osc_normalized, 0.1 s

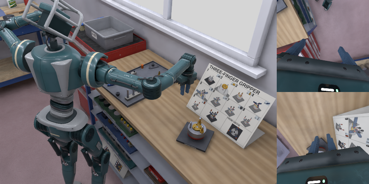R 265 -639 167, 0 0 -100, 80 -60 0, 26. L 330 249 286, 0 0 -100, -42 91 0, 110. Base. Camera -896 -809 1023, 75 29 -60, 36 -93 -1

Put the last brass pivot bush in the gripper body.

[0.102, 0.092, -0.002, 0.000, 0.000, 0.000, 0.53, 0.000, 0.000, 0.000, 0.000, 0.000, 0.000, -1.00, 0.000, 0.000, 0.000]
